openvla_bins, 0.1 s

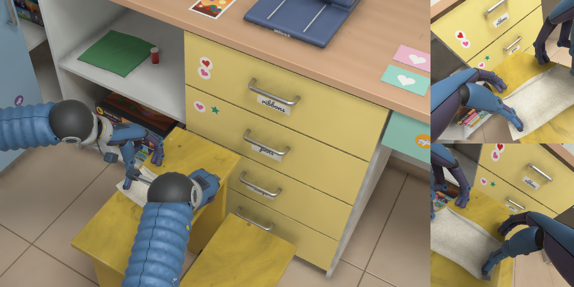R -59 134 1135, -18 51 84, 65 -57 49, 78, tips 15 -10 141, 24 84 142, 6 83 142, -8 31 70. L -167 63 1196, 19 75 64, -65 58 -49, 78, tips 16 10 141, 24 -83 142, 7 -83 142, -9 -31 70. Camera 1448, 3 -67 -74

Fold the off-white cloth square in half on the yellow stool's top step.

129 128 129 128 128 128 185 128 128 128 128 128 128 128 128 128 128 128 128 129 128 129 128 128 128 183 128 128 128 128 128 128 128 128 128 128 128 128
